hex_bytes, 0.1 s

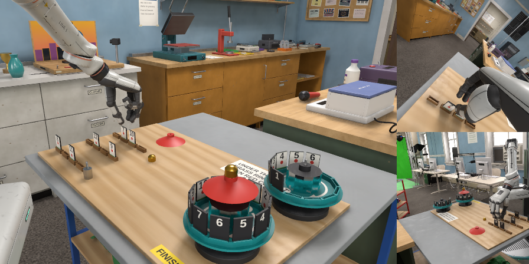R -259 357 1125, 6 100 5, 73 -8 67, 16, tips 21 47 177, 33 85 178, 8 85 178, -14 57 93, -30 55 85. Base. Camera 465, 1 34 94, 100 -2 0

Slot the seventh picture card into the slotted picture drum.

80D7F488C800800800E19800800800800800800800800800800800800800800800800800800
